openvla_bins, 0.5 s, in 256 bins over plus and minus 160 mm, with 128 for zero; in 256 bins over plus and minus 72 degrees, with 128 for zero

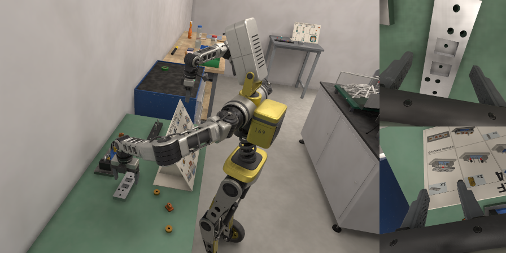R -9 -154 1338, -9 83 55, -14 53 -83, 44. L -294 244 1152, -9 83 55, 98 18 -12, 88. Base. Camera 910, 9 -83 -55

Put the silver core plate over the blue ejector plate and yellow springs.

128 128 128 128 128 128 101 128 132 130 128 128 128 204 128 128 128
